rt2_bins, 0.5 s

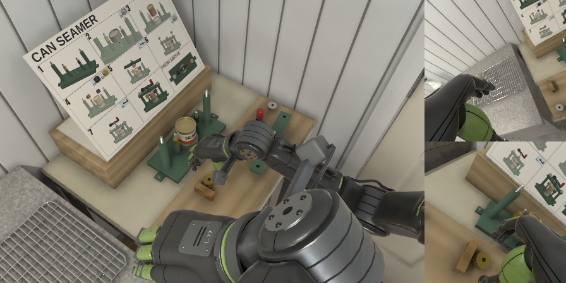R 480 -358 72, 0 1 -100, 98 -20 0, 64, tips 15 7 124, 24 86 125, 6 86 125, -10 41 65, -22 39 59. L 357 -55 396, 0 0 -100, -100 0 0, 96, tips 15 12 123, 21 -106 124, 4 -106 125, -13 -107 122, -28 -104 102. Base. Camera 285 63 825, 24 -55 -80, -92 -39 -1

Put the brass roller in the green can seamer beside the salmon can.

0 127 128 122 128 128 128 121 128 135 128 128 121 128 128 120 128 128 128 128 128 128 128 128 128 128 128 128 128 0 128 128 128 128 128 128 128 128 128 128 128 128 128 128 128 128 128 128
